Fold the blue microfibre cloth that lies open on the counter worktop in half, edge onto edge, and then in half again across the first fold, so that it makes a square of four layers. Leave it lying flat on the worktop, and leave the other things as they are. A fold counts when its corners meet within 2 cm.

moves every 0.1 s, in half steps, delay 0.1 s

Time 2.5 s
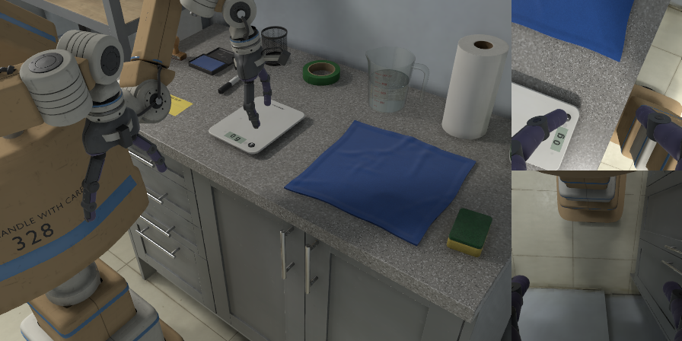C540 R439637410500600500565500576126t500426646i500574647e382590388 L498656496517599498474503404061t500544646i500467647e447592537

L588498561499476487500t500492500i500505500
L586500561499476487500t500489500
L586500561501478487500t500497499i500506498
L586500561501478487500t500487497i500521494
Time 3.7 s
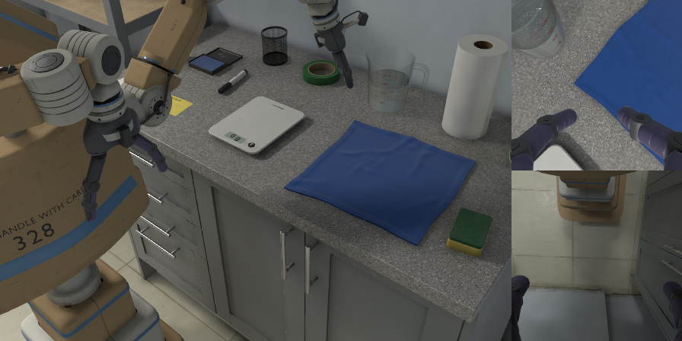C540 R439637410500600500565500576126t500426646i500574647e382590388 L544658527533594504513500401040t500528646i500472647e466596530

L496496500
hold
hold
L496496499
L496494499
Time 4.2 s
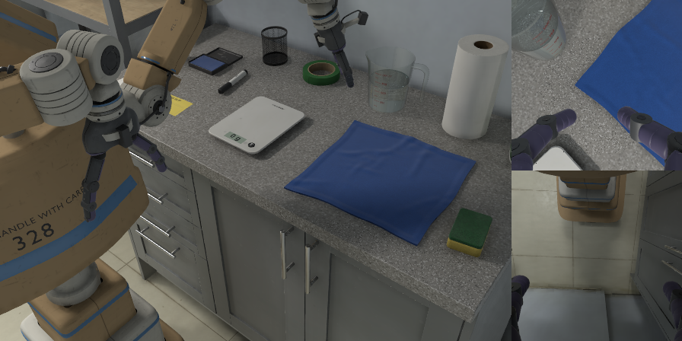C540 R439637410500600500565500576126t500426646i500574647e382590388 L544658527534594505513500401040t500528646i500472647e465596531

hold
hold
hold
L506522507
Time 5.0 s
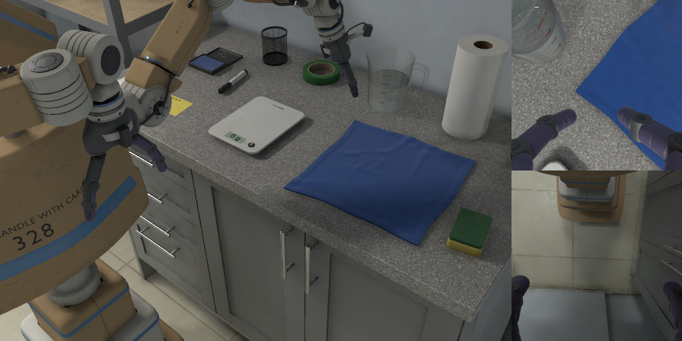C540 R439637410500600500565500576126t500426646i500574647e382590388 L549670531533594505514500401040t500528646i500472647e470603533

L523562517
L520550516
L515538512
L506520507
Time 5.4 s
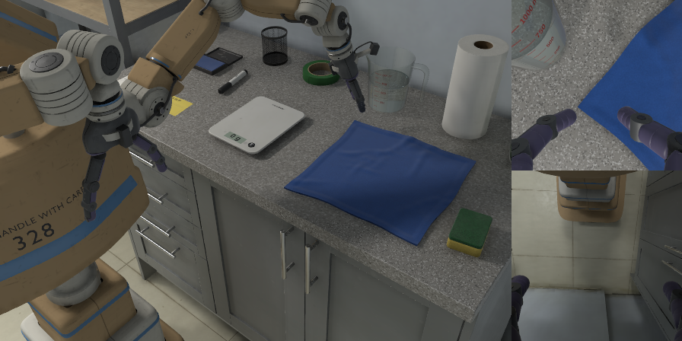C540 R439637410500600500565500576126t500426646i500574647e382590388 L554682534534594505514500401040t500528646i500472647e475609535

L499504502
hold
L496496499498500499500
hold
hold
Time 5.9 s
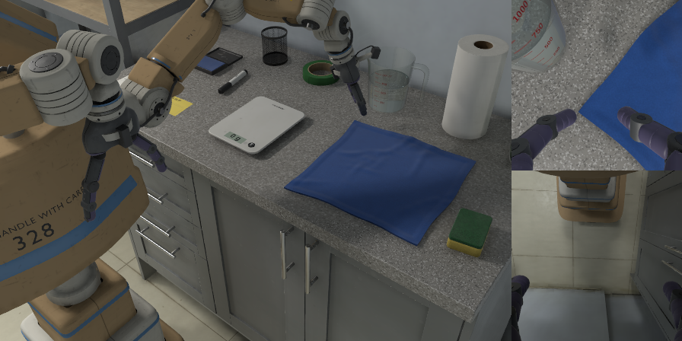C540 R439637410500600500565500576126t500426646i500574647e382590388 L555683534534594505514500401040t500528646i500472647e475610536

hold
hold
L494494500
hold
hold
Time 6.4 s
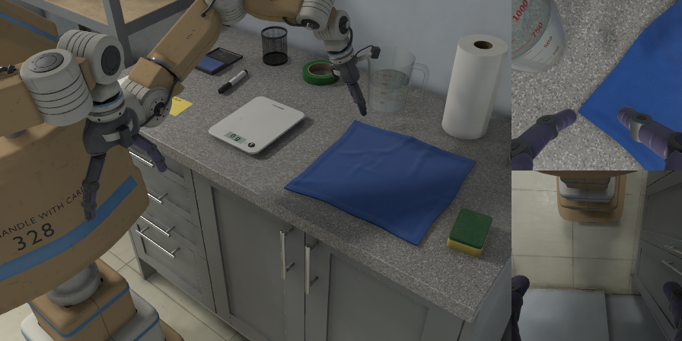C540 R439637410500600500565500576126t500426646i500574647e382590388 L554683534534594504514500401040t500528646i500472647e475610536

hold
L500516496500494500500
L501536492502490501500
L501546492502490501500
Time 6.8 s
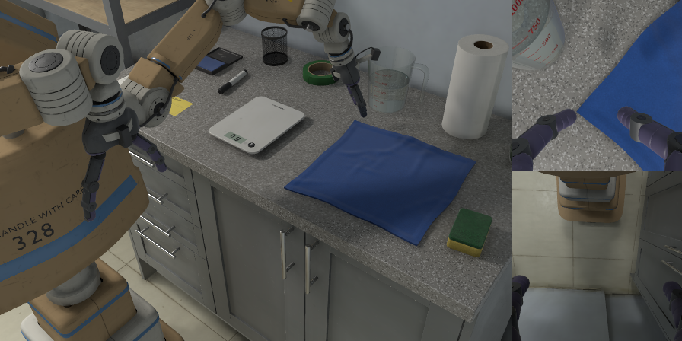C540 R439637410500600500565500576126t500426646i500574647e382590388 L555686534533594506518500402040t500528646i500472647e477611535

L498544495501494498500
L497536497
L496526499500498500500e510526508
L496520499e509522504
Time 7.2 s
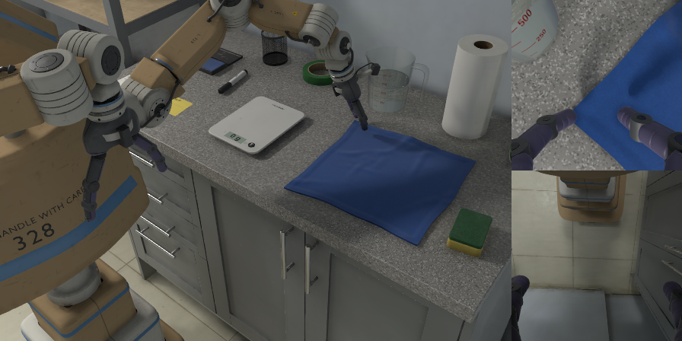C540 R439637410500600500565500576126t500426646i500574647e382590388 L555695533534594507521500402040t500528646i500472647e479616537

L496516500500500500500
L496508500
hold
hold
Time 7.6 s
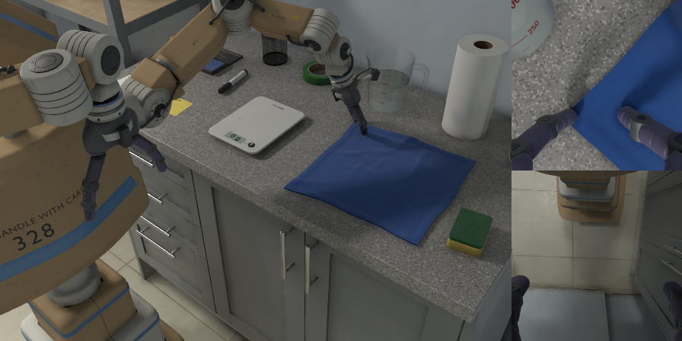C540 R439637410500600500565500576126t500426646i500574647e382590388 L555697533534594507521500402040t500528646i500472647e479617538

hold
hold
L496502500
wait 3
Li500499500
hold
hold
Lt500496500i500504500
L496502500
Lt500496500
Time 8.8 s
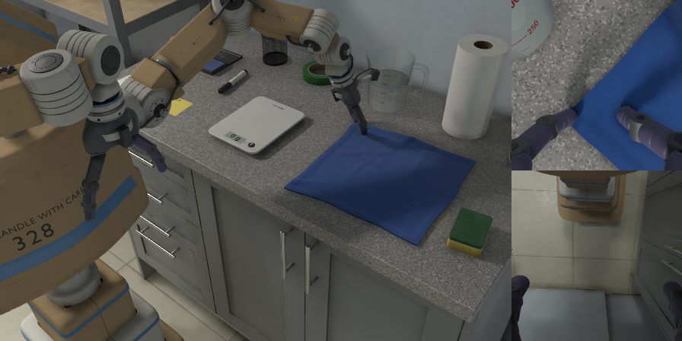C540 R439637410500600500565500576126t500426646i500574647e382590388 L555697533534594507521500402036t500526646i500474646e479618538

Lt500496500i500504500
Lt500496500i500504500
Lt500496500
Lt500496500i500504500
Lt500496501i500503501
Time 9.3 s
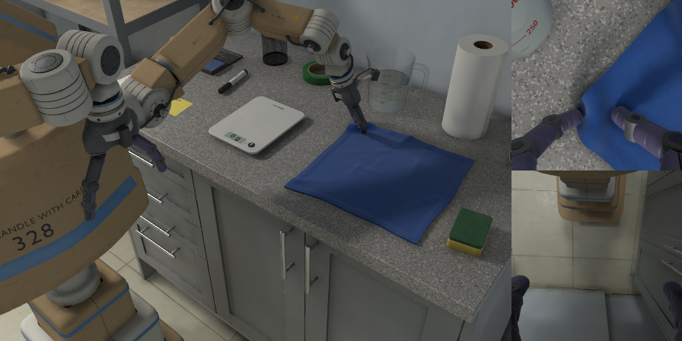C540 R439637410500600500565500576126t500426646i500574647e382590388 L555697533534594507521500402027t500522646i500479646e479618538

Lt500496501i500503501
Lt500495500i500504501
Lt500494499i500505500
Lt500494500i500505500
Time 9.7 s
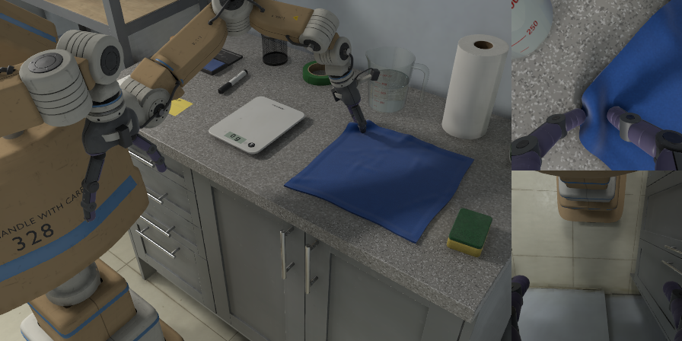C540 R439637410500600500565500576126t500426646i500574647e382590388 L555697533534594507521500402017t500517646i500483647e479618538

Lt500495500i500505500
Lt500495500i500505500
Lt500495500i500505500
Lt500495500i500505500
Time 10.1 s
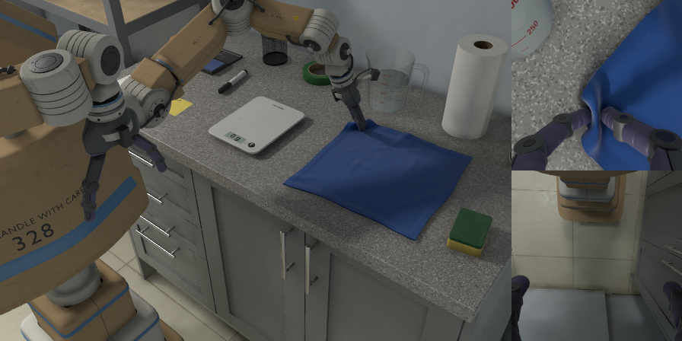C540 R439637410500600500565500576126t500426646i500574647e382590388 L555697533534594507521500402006t500510646i500489647e479618538

Lt500495500i500505500
Lt500500499i500506500
Lt500493497i500510496
L496502500t500480490i500527485
Lt500469482i500539472
Lt500467479i500543467
L495502502
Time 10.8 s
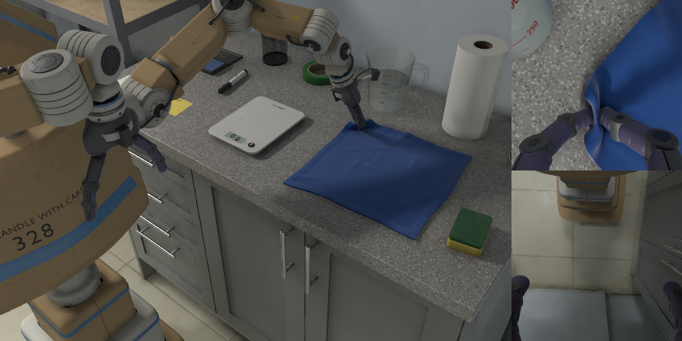C540 R439637410500600500565500576126t500426646i500574647e382590388 L555697533534594507521500402000t500508646i500491646e479617538

Li500542468
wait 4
L497480497
L496464494500502504500
L495446485500504504500
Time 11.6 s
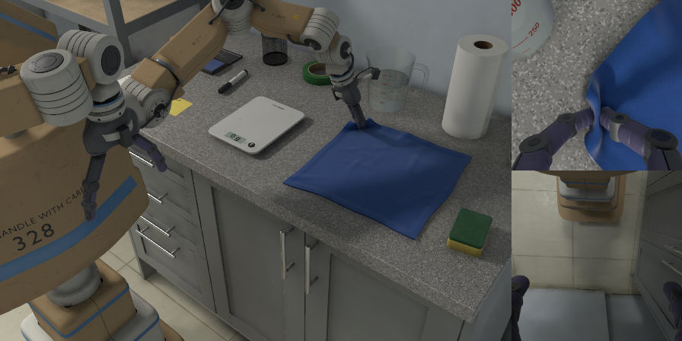C540 R439637410500600500565500576126t500426646i500574647e382590388 L555694532533594507520500402000t500508646i500492646e479616536

L488438476500504506500
L477436464500506506500
L469438452497506507500
L458444441497506507500
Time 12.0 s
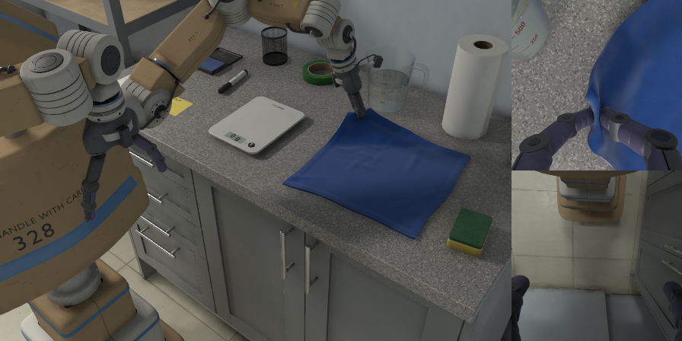C540 R439637410500600500565500576126t500426646i500574647e382590388 L552682525529596505517501401000t500508646i500492646e477608531

L449452431499506508500
L439462423499506508500
L434474421498506510500
L431488422498504510500
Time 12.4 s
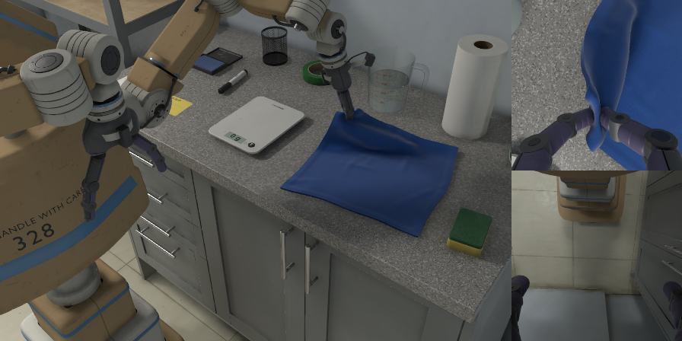C540 R439637410500600500565500576126t500426646i500574647e382590388 L541675510524597504513501401000t500508646i500492646e473601528

L436498431499504508500
L460500459498504506500
L482498485
hold
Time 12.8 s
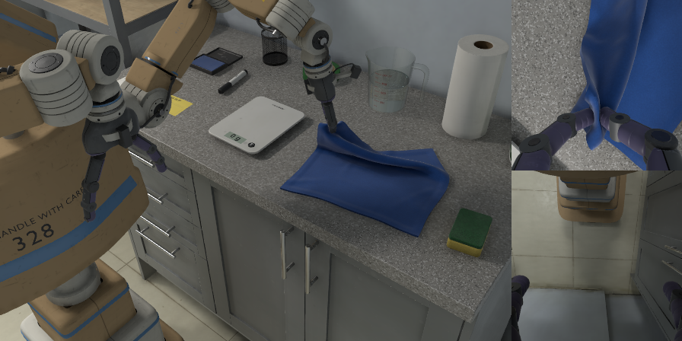C540 R439637410500600500565500576126t500426646i500574647e382590388 L533675501521598503510501401000t500508646i500492646e472599528

hold
hold
hold
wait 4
L493498495
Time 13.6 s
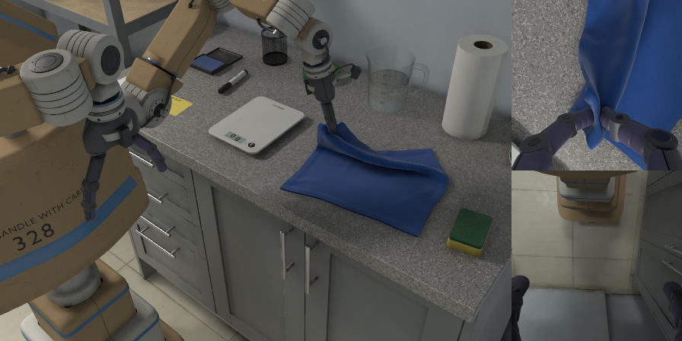C540 R439637410500600500565500576126t500426646i500574647e382590388 L533675501520598502510500401000t500508646i500492646e472599528

L476506474499502502500
L455516451499504504500e509508499
L444526440498504506500
L443532442500504506500
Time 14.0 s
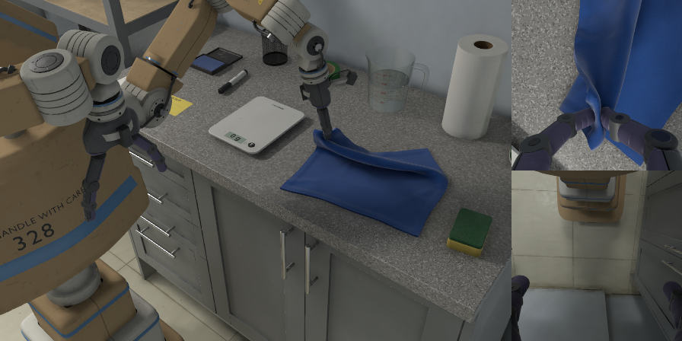C540 R439637410500600500565500576126t500426646i500574647e382590388 L527678494519598502508500400000t500508646i500492646e473600528

L448536450499504508500
L455538460497506507500
L467538475498504506500
L477536487498504506500
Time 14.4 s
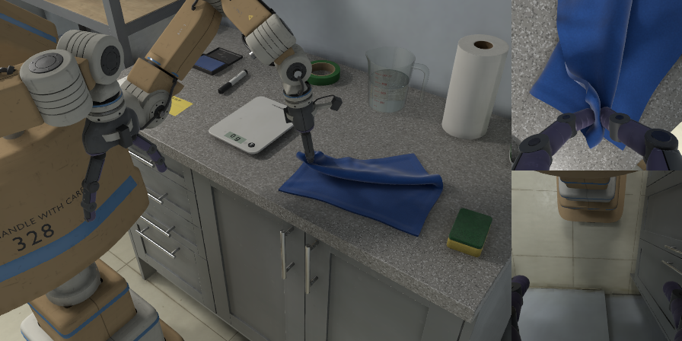C540 R439637410500600500565500576126t500426646i500574647e382590388 L518686484514599501505500400000t500508646i500492646e476602526

L483532494498504506500
L488526498
L493514502
hold
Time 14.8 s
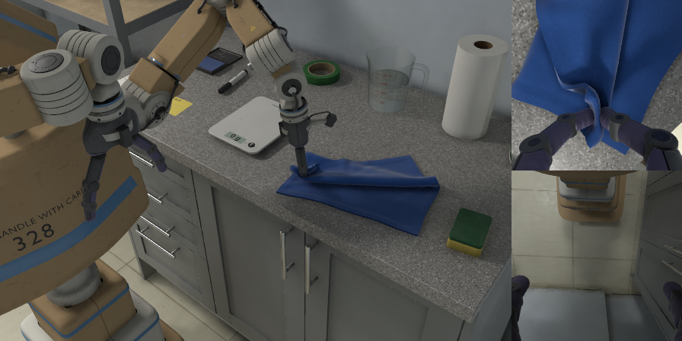C540 R439637410500600500565500576126t500426646i500574647e382590388 L515693483511599500504499400000t500508646i500492646e478604526

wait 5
L498498499
hold
hold
L497496501
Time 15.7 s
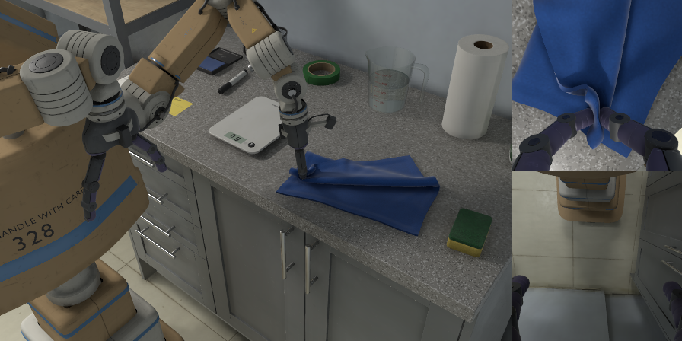C540 R439637410500600500565500576126t500426646i500574647e382590388 L515693483511599500504499400000t500508646i500492646e478605526

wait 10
L496494499t500478486i500532479
Lt500500496i500506494
L497492501t500517500i500484500
L497490501t500520501i500479502
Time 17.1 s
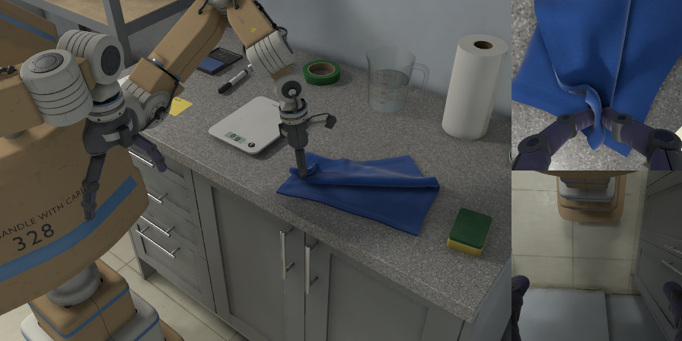C540 R439637410500600500565500576126t500426646i500574647e382590388 L515693483511599500504499400007t500514644i500490644e478604526

L496486500t500519502i500478503
L496472499t500507500i500490501
L501458498i500498500
L518446498t500498500
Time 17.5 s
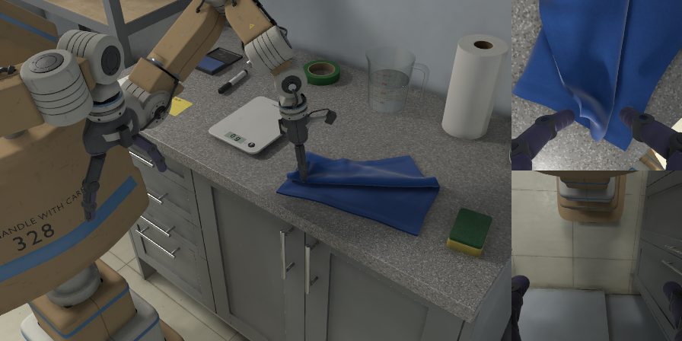C540 R439637410500600500565500576126t500426646i500574647e382590388 L515688483511599500504499400043t500530646i500471647e476602526

L539444498500502500500
L563458496500510494500
L579478496499520487500
L593490497496528481500
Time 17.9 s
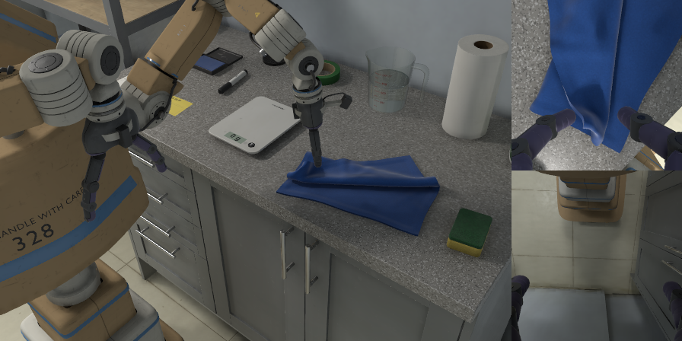C540 R439637410500600500565500576126t500426646i500574647e382590388 L528680483515599498496499400040t500529646i500472647e476599520

L600496497494530481500
L607500496495530479500
L607500494495528479500
L607502496497528480500
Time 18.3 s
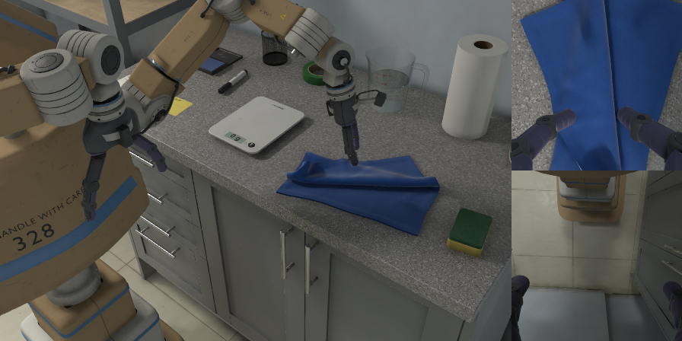C540 R439637410500600500565500576126t500426646i500574647e382590388 L550680481525596491476497403040t500528646i500472647e482602515

L607502496497526480500
L598502497496524481500
L587500497496522483500
L572500497497518486500
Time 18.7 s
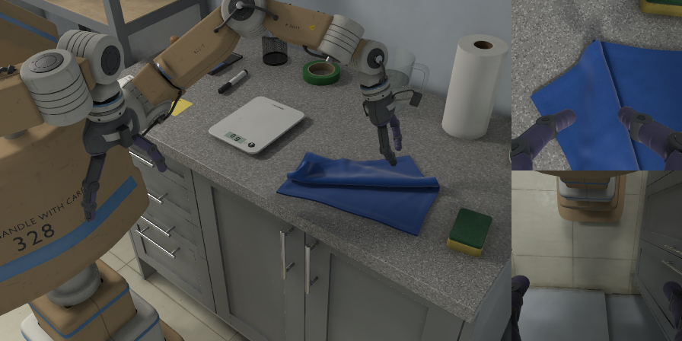C540 R439637410500600500565500576126t500426646i500574647e382590388 L571681480533593483459499409040t500528646i500472647e490609506

L554500499498514489500
L529500498
L509498499
hold
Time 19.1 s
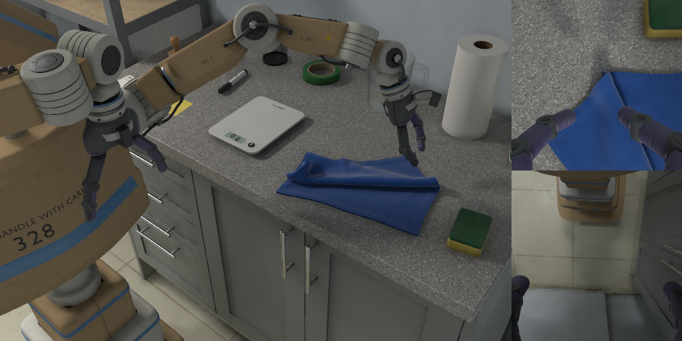C540 R439637410500600500565500576126t500426646i500574647e382590388 L579681480536591481453500412040t500528646i500472647e493614502

L496496500499500497500
hold
hold
L495510519500504500500
